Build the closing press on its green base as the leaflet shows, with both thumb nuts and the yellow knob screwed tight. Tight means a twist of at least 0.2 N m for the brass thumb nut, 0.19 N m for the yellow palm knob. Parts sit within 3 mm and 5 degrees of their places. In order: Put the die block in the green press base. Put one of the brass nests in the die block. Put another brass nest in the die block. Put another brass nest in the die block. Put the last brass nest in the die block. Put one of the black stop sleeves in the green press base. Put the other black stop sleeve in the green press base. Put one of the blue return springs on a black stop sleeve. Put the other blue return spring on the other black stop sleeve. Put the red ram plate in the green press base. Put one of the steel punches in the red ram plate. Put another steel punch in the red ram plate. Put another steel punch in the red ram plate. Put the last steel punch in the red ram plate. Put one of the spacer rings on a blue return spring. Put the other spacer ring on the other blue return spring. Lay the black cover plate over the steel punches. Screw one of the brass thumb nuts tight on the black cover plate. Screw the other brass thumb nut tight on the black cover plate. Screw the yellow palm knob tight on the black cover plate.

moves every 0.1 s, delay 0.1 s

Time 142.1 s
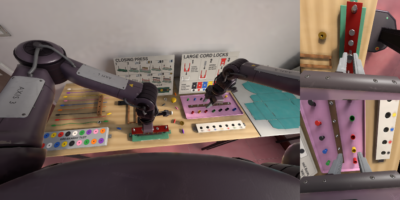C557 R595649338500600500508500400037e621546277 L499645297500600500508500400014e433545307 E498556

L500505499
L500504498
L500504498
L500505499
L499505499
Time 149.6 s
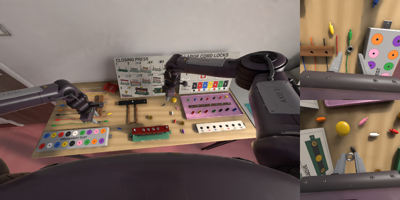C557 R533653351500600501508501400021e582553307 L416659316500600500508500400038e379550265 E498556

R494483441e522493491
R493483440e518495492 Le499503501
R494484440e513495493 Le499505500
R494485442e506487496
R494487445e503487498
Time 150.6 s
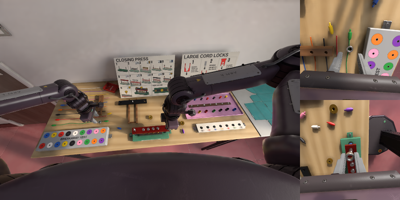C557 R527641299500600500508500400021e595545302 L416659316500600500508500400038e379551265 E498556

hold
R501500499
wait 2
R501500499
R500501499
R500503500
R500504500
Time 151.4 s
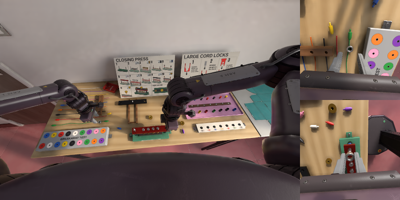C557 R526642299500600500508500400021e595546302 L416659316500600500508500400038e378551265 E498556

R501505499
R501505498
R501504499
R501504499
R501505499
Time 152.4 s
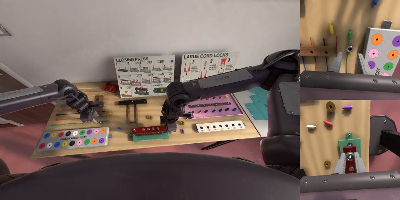C557 R526647299500600500508500400021e594549303 L416659316500600500508500400038e379551265 E498556

R501505499
R501504499
R501504499
R500505499
R500504499
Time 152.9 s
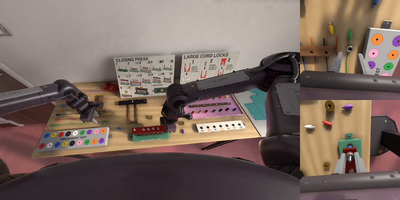C557 R526650299500600500508500400021e594551303 L416659316500600500508500400038e379551265 E498556

R501502499
R501501499500500500514
R501501499500500500513
hold
hold
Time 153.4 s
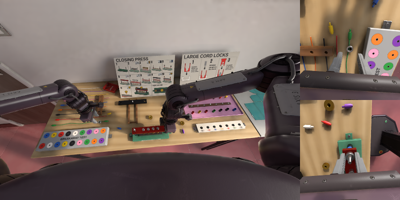C557 R526651299500600500508500400030e593552303 L416659316500600500508500400038e379551265 E498556

hold
R501499499
hold
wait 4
R503490500 L501507499
R508480501 L500516499
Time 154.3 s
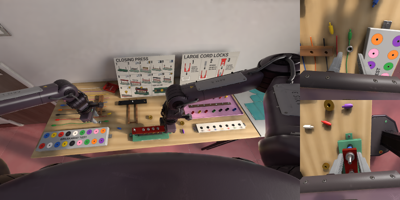C557 R526651299500600500508500400034e593552303 L416659316500600500508500400038e379551265 E498556

R521480506 L500523499
R534485510500500500510e532486479 L501526499
R546489513e540488470 L501522499
R554491516e544492462 L501515498501500500463
R556491516e540497459 L501507499
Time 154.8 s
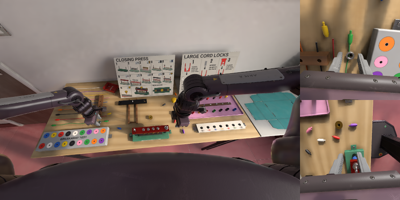C557 R543642304500600500508500400034e607545293 L416672316500600500508500400038e381555269 E498556

R555491516e532498461
R552492516e526498464
R546493515 L500499499
R534495510
R523496506
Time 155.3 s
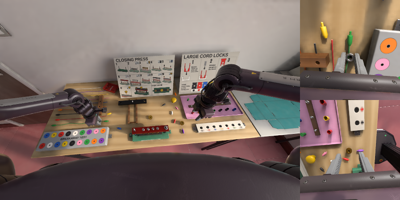C557 R570638313500600500508500400044e624544272 L415673316500600500508500400021e381556270 E498556

R511497503
hold
R500499499
hold
hold
R500500499
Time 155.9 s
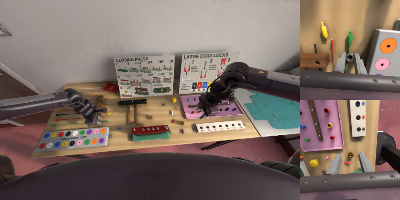C557 R574637315500600500508500400044e626545268 L415673316500600500508500400021e381556270 E498556

hold
R499500500 L499500499
hold
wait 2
L500487499
L500473499
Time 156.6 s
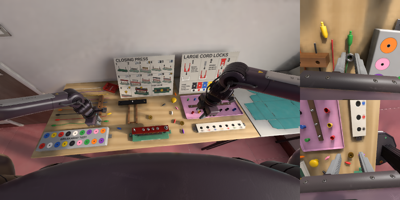C557 R574638315500600500508500400044e626545269 L415673316500600500508500400021e381556270 E498556

L503463499
L509461496
L524467492
L539477486
L550483483499500500500
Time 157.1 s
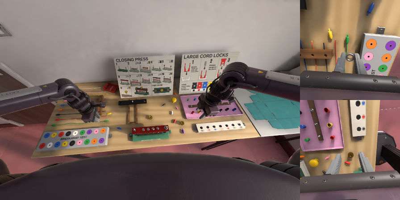C557 R574637315500600500508500400044e626545269 L423655314500600501508501400021e378551265 E498556

L556484482e517496530
L558484480e522495535
L558484480e526497537
L557485480e532498539
L557485481e539490541
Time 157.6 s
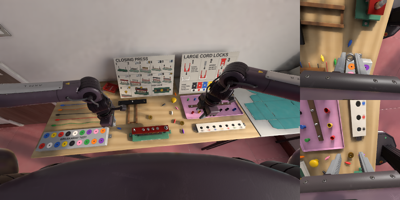C557 R574638315500600500508500400044e626545269 L453646304500600500508500400021e387550280 E498556

L554486481e545487539
L549488482e546484533
L537494486e540485524
L524500491e528492515
L511502495e514499507
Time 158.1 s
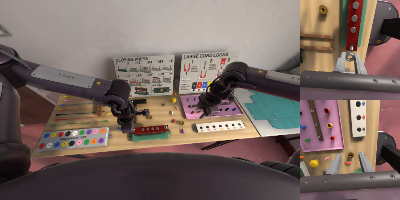C557 R574638315500600500508500400044e625545268 L478641296499600500508500400021e410543299 E498556

L502501498e501504501
Le498502499
hold
hold
hold
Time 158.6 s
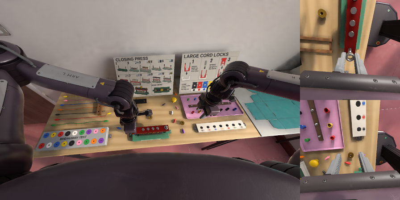C557 R574637315500600500508500400044e626544268 L480640295500600500508500400021e413542300 E498556

L499501499
L498502499
L498504499
L499505499
L499505499
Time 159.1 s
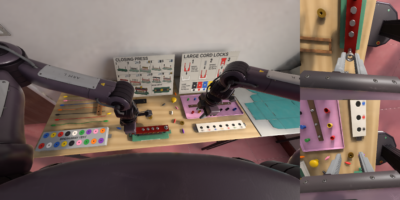C557 R574637315500600500508500400044e626544268 L480642295500600500508500400021e413542300 E498556

L499504499
L499504499
L499504499
L500505499
L500505499
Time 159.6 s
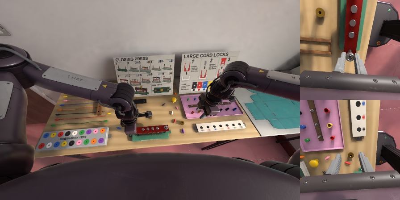C557 R574637315500600500508500400044e626544268 L480644295500600500508500400021e413544301 E498556

L499504499
L499504499
L499505499
L499505499
L499505499
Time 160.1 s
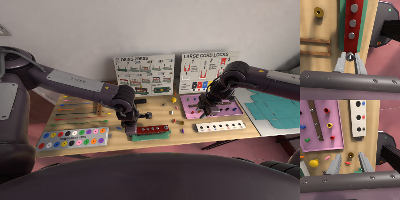C557 R574637315500600500508500400044e626544268 L480647295500600500508500400021e414546301 E498556

L499504499
L499504499
L499504499
L499503499
L499502499500500500514
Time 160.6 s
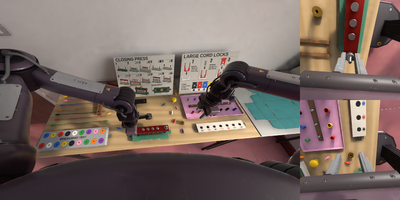C557 R574637315500600500508500400044e626544268 L480650295500600500508500400021e414548301 E498556

L499501499500500500512
hold
hold
hold
hold
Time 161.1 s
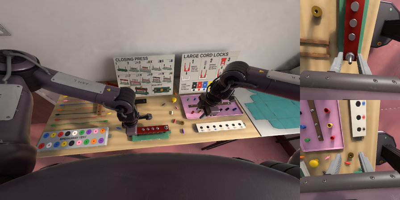C557 R574637315500600500508500400044e626544268 L480650295500600500508500400035e415548301 E498556

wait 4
L499500498
hold
hold
hold
L498488501
L497477505
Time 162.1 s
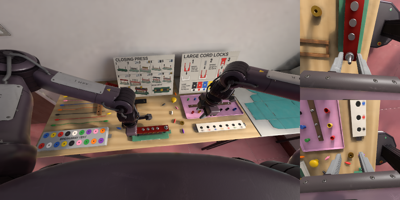C557 R574637315500600500508500400044e626544268 L480650295500600500508500400033e415548301 E498556

L496475517e494481496
L494481529500500500519e495484496
L491494544e496493497
L489507555e500501500
L488517557e506508504
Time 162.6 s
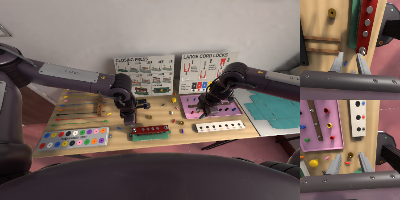C557 R574638315500600500508500400044e626545269 L477642308500600500508500400033e411542300 E498556

L488520555e512508507
L489521553
L489521553
L490520551
L490518546
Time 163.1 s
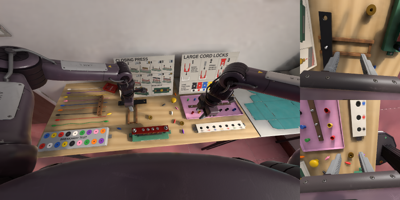C557 R574638315500600500508500400044e626545268 L472653339500600499508499400052e418547303 E498556

L493514534
L495509522
L497503510
hold
R499499498 L500500498
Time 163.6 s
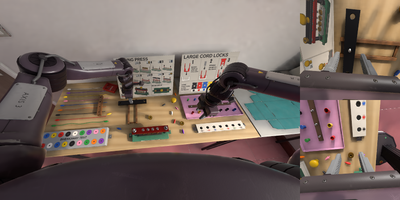C557 R574638314500600500508500400044e626545268 L468659355500600499508499400052e427553305 E498556

hold
L499501499
L500506499
L500513499
L500519499
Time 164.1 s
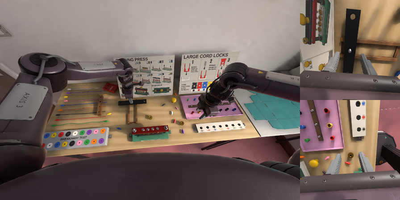C557 R574638315500600500508500400044e626545268 L469661355500600500508500400052e427554306 E498556

L500522500
L500519499e511510501
L500512499
L499505499
hold
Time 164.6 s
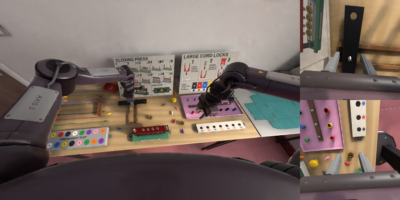C557 R574637314500600500508500400044e626545268 L469670356500600500508500400052e431559306 E498556

hold
L499499499501500500460
L499499499501500500460
L499499499500500500460
L499499499500500500460
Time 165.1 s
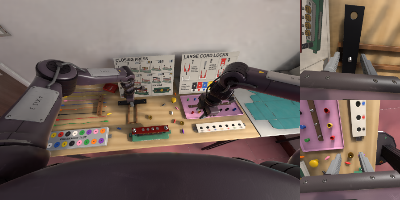C557 R574637314500600500508500400044e626545268 L469671356500600501508501400048e431559306 E498556

L499499498500500500464
hold
hold
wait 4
L499488499
L500476498
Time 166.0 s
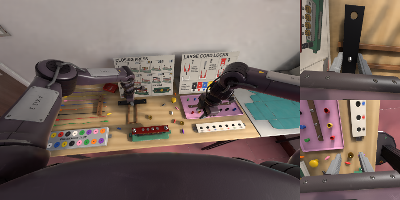C557 R574637314500600500508500400044e626545268 L469671356500600500508500400036e431559306 E498556

L502465496
L505462489
L512467476
L521474463
L525477455e496486498
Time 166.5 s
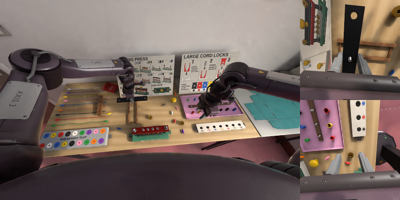C557 R574637314500600500508500400044e626545268 L472655350500600501508501400036e425549305 E498556

L527477453
L528477452
L527478453
L525479456
L522481460e510491502
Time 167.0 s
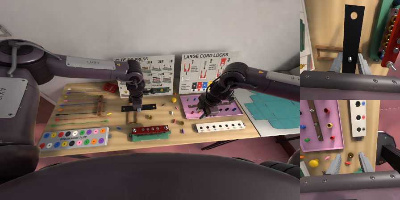C557 R574638315500600500508500400044e626545268 L487643326500600501508501400036e423543304 E498556

L517485469e513488502
L511490480e511485501
L505495490e507489500
hold
hold
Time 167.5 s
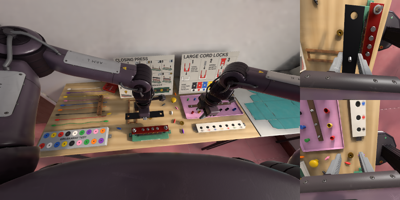C557 R574637315500600500508500400044e625545268 L495636312500600500508501400036e428537305 E498556

hold
L503501490
L508504480
L513507473
L516509469
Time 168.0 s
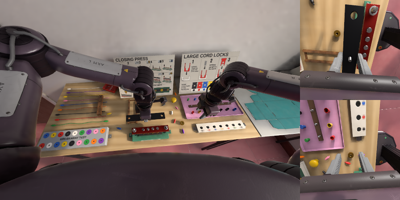C557 R574637315500600500508500400044e626545268 L497637308500600500508500400036e430538305 E498556

L512508474
L507507482500500499500
L503504491
hold
hold
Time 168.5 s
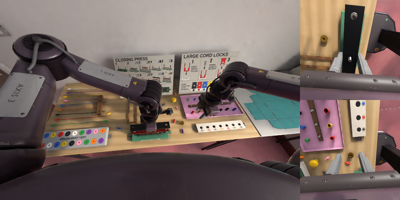C557 R574637315500600500508500400044e625545268 L503641297500600500508500400036e436542307 E498556

hold
hold
L499500498
L499501498
L499503498
L499504499
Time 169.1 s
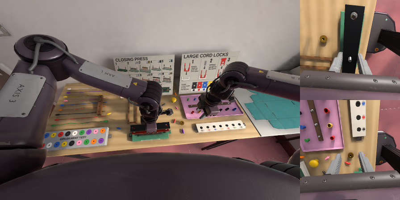C557 R574637315500600500508500400044e626545268 L503642297500600500508500400036e436542307 E498556

L499504499
L499504499
L499505499
L499505500e504500500
L499504499
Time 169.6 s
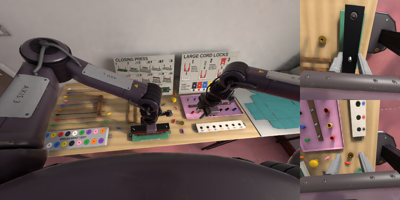C557 R574637315500600500508500400044e626544268 L503645297500600500508500400036e437544307 E498556

L499504499
L499504499
L499504499
L499503499
L499502499
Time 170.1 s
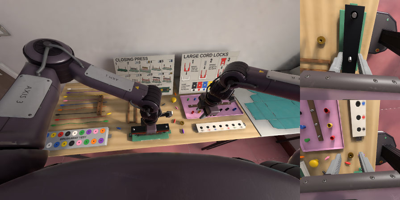C557 R574637315500600500508500400044e626544268 L503648297500600500508500400036e438545308 E498556

hold
hold
L500499499500500500515
L500500499500500500512
hold
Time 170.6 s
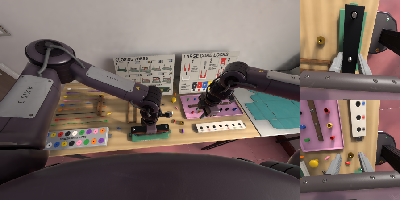C557 R574637315500600500508500400044e626544268 L503648297500600500508500400036e438546308 E498556

hold
hold
hold
hold
hold
L498489499500499500500
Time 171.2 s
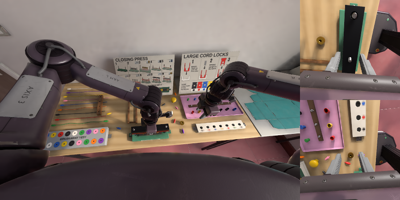C557 R574637315500600500508500400044e626544268 L503649297500600500508500400048e438546308 E498556

L499479502500498500500
L499480508500493500500
L499487516500487500497
L498496525500481500507
L499504532500477500500
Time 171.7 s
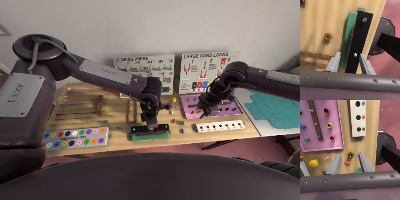C557 R574637315500600500508500400044e626544269 L503641303500600500523500403048e436542307 E498556

L499518534500475500500e502512502
L498530533501476500500
L499532529501479500500
L499529523501482499500
L499520517501487499500
